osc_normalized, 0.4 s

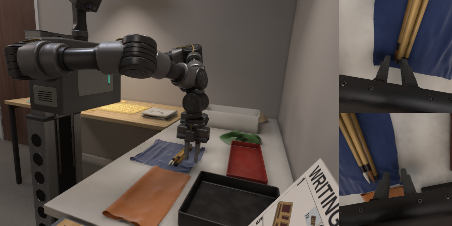R 564 -4 823, 0 1 -100, 100 0 0, 25. L 514 172 831, 0 0 -100, -100 0 0, 25. Base. Camera 769 -762 1161, -36 91 -22, 92 38 5

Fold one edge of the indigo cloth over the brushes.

[0.011, -0.005, -0.026, 0.000, 0.000, 0.000, 0.54, 0.194, 0.004, 0.000, 0.000, 0.000, 0.000, 0.55, 0.000, 0.000, 0.000]
